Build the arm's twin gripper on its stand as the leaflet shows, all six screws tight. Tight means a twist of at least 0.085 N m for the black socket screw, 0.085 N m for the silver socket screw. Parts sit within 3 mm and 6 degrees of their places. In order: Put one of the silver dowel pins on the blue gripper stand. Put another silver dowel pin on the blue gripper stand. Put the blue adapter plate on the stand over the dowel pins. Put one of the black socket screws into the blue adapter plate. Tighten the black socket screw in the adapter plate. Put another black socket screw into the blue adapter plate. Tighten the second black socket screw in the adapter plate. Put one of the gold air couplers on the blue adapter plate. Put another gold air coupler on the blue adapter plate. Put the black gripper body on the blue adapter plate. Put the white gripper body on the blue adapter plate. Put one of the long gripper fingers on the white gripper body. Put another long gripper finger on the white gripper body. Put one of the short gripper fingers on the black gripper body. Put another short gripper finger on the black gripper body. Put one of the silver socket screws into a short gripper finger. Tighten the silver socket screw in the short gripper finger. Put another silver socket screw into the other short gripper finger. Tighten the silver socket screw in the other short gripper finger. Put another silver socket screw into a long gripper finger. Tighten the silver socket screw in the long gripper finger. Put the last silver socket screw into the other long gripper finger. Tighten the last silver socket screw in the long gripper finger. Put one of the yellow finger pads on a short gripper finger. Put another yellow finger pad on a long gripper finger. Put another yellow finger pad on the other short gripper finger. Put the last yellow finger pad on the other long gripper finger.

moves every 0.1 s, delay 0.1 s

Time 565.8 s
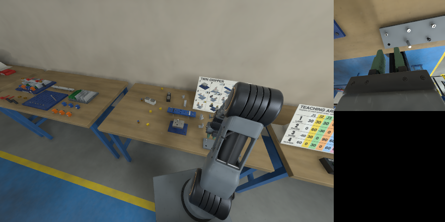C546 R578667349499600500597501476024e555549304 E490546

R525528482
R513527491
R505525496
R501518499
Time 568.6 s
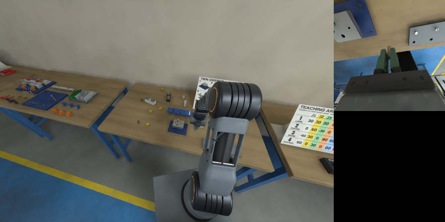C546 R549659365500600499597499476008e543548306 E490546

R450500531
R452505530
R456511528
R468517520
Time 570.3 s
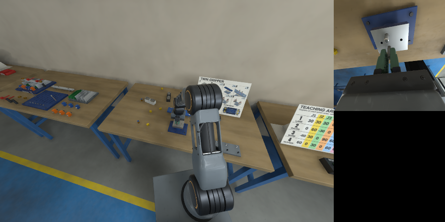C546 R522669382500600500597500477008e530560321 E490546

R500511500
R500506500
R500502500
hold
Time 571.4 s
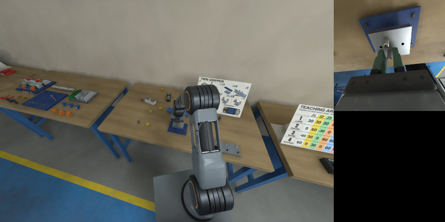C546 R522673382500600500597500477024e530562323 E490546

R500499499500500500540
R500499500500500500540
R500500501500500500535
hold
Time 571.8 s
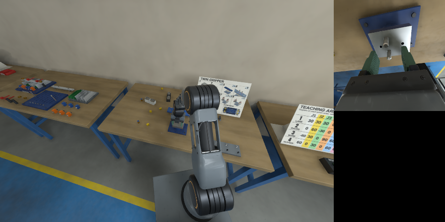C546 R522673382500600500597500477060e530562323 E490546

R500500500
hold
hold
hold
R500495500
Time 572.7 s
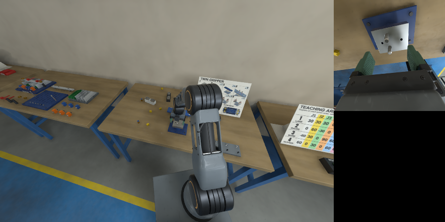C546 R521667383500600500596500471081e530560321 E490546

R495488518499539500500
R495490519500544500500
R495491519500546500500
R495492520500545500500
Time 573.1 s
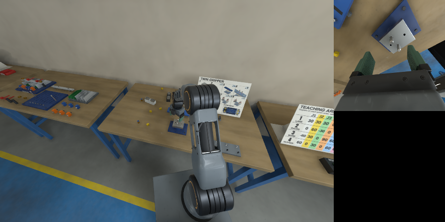C546 R519662390500600499564499423081e530561323 E490546

R495493521500545500500
R495493520501540500500
R495494519501533500500
R496495514500522500500
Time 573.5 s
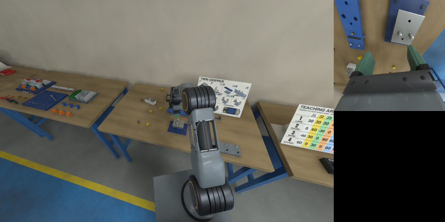C546 R517659399500600500508500400081e529565326 E490546

R498498507500510500500
hold
hold
hold
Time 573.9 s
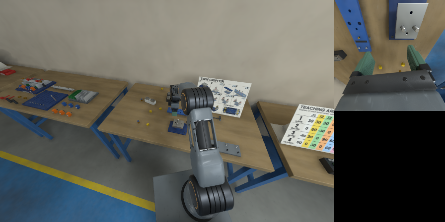C546 R516658402500600500494500400081e528567328 E490546

R501500500 B505500496
B517500482
R501501502 B533499463
R501502503 B544498449
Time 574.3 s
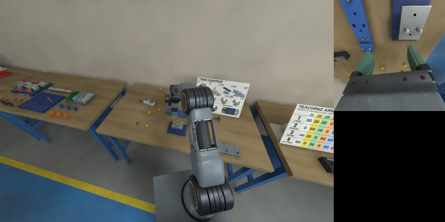C546 R516658402500600500494500400081e527567327 E490546

R502501502 B546498447
B538498457
B524499474
R499499499
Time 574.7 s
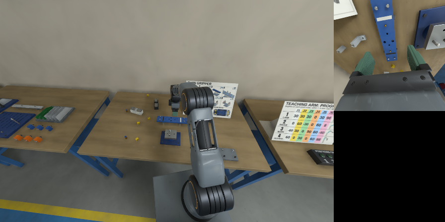C546 R517658401500600500494500400081e528567326 E490546

hold
hold
hold
hold
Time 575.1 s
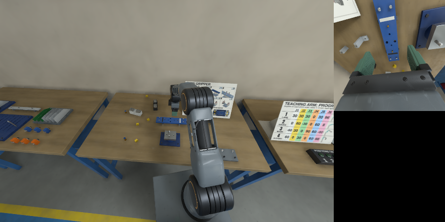C546 R517658402500600500494500400081e528567328 E490546

hold
R500512499
R501526500
R501536499
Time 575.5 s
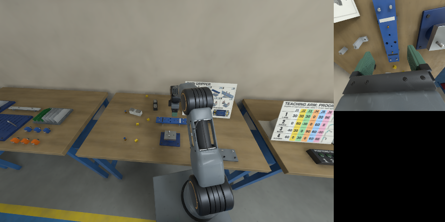C546 R517661401500600500494500400081e528568329 E490546

R501538499
R501533499
R500524499
R500512499
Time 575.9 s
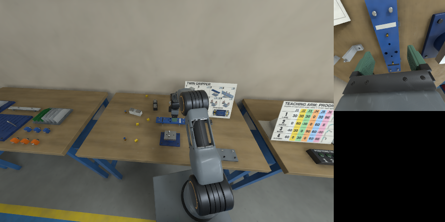C546 R517676401500600500495500400081e528575333 E490546

hold
R500500500
hold
R498501500
R490505501
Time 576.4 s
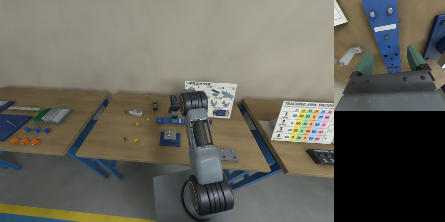C546 R517678401500600500494500400081e527576334 E490546

R483511502
R484514501
R491515500
R497516500
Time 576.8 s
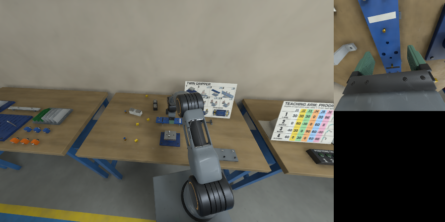C546 R511682401500600500494500400081e525579336 E490546

R499516501
R500511501
hold
hold
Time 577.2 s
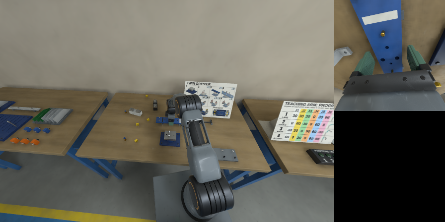C546 R511688401500600500494500400081e524583338 E490546

hold
R500500500500500500460
R501500500500501500460
R501500500500501500460
R500500500
R500500500500500500460
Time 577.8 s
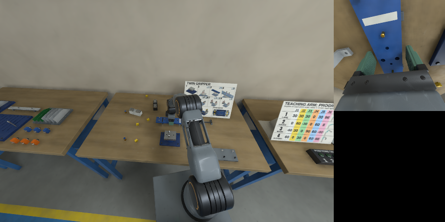C546 R511688401500600500494500400069e524583338 E490546

R500500500500500500460
R500500500500500500460
R500500500500499500490
R500498499500499500490
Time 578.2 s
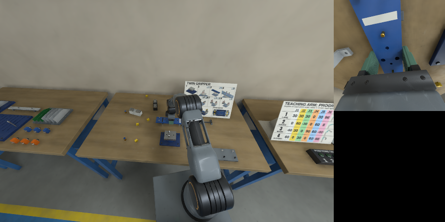C546 R511688402500600500494500400058e524583338 E490546

R500490497500500500490
R499479493
R498468483
R497462472
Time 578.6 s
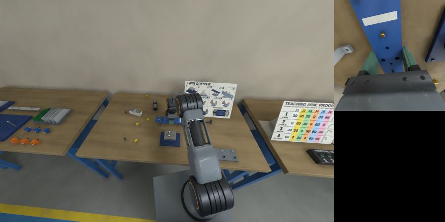C546 R511683399500600500494500400058e524580336 E490546

R497462465
R497464462
R498469463500500500500
R498475466
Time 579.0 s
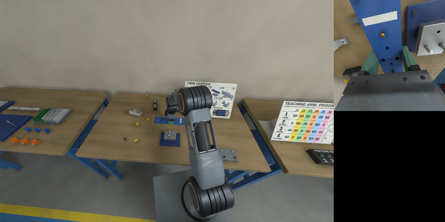C546 R510668385500600500494500400058e524564324 E490546

R498489476
R499500487
R500503495
hold
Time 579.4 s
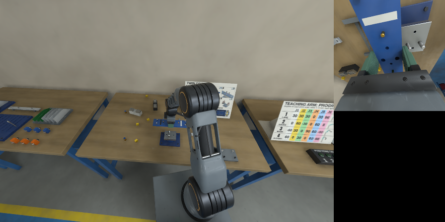C546 R509665376500600500494500400058e525556316 E490546

R499498499
hold
R500499498
R500499487
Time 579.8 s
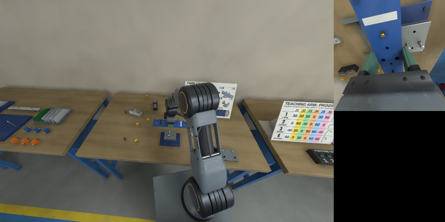C546 R509665376500600500494500400058e525556316 E490546

R499499475
R498498468500500499500
R498499469
R499501476
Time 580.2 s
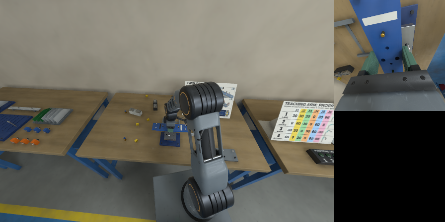C546 R508665366501600501494501400058e525553312 E490546

R499503482
R500504490
R500505495
R500506498
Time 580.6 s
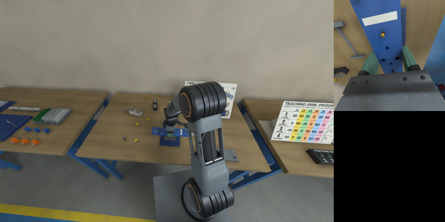C546 R508667359501600501494501400058e524551308 E490546

R500507499
R500509500
R500510500
R500511500
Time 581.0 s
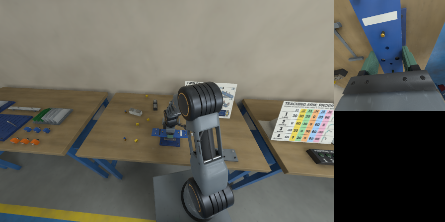C546 R508671359501600500494500400058e524552310 E490546

R500510500
R500506500
hold
hold
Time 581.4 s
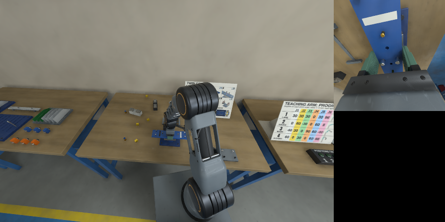C546 R508675359501600500494500400058e523554313 E490546

R500501500500500500510
R501501500500500500507
hold
hold
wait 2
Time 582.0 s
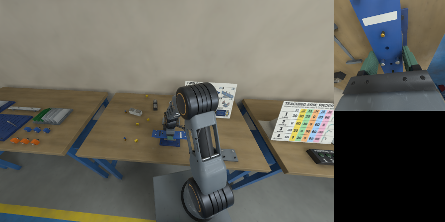C546 R508675359501600500494500400065e523555313 E490546

R500498500
R500489500
R501479499
R507474497500497500500
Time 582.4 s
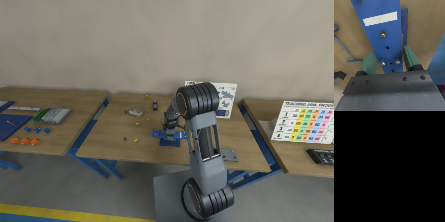C546 R508673359501600500494500400065e523554312 E490546

R515474494500493500500
R528478489500487500500
R541484484499483500500
R550490481499479500500
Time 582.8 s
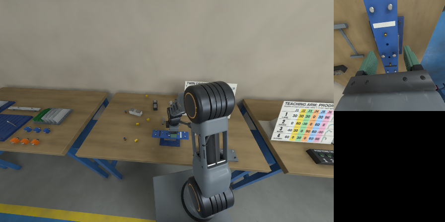C546 R514663357501600501504501400065e528548304 E490546

R552494480500476499500
R551498479500474499500
R551501479500473500500
R552503480499472500500
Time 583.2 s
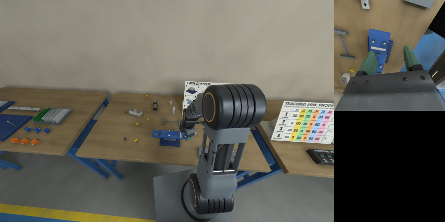C546 R535660348500600501537500407065e537543295 E490546

R552504481499470499500
R551506480500470499500
R552508479500470499500
R552510480500471499500
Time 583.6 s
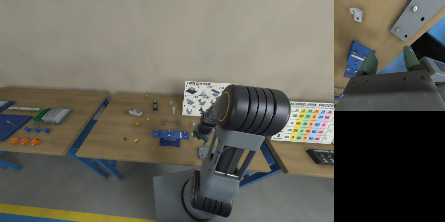C546 R557661340499600500571501430065e544542292 E490546

R552512480499472499500
R551513481499474499500
R550516481500475499500
R548521482500478499500
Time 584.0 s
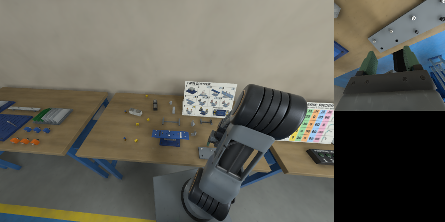C546 R578666332499600500593501464065e554544293 E490546

R543525483500481499500
R531526488499486499500
R518524493500492499500
R507517498500496499500
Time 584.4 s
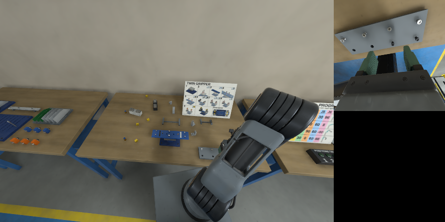C546 R595675325499600500600501490065e567550297 E490546

hold
hold
R500500500500500500500
R500500500
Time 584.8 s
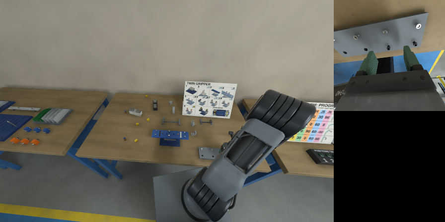C546 R597679324500600500600500494065e570553299 E490546

hold
R500500499
hold
R500503500500500500460
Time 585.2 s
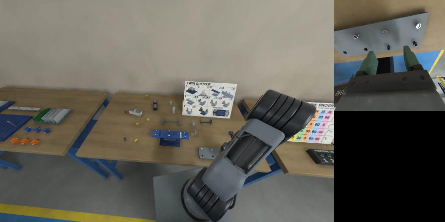C546 R597679324500600500600500494065e570553299 E490546

R498510501500500500460
R497516501500500500460
R498517500
R499512500500500500469
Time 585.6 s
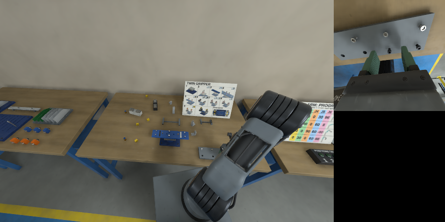C546 R596684324499600500600501494051e572555301 E490546

R500506500
hold
hold
hold
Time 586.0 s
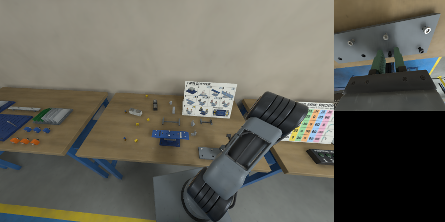C546 R596686324499600500600501494024e574557303 E490546

hold
hold
hold
R501499500
hold
hold
hold
R500500500500500500476
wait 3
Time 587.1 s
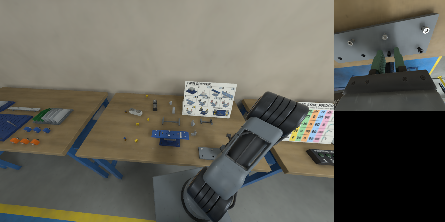C546 R596686324500600500600500494024e574557303 E490546

hold
hold
hold
hold
